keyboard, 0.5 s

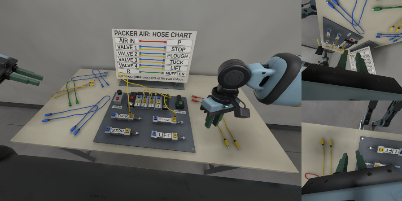R 246 373 192, 6 96 -26, -97 0 -25, 25. L -479 270 341, 72 67 18, -25 0 97, 25. Base. Head 5 50. Camera 522, 0 76 64, 100 0 0

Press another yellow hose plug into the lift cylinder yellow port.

R> d88 f14 s18 k16 e12 l2
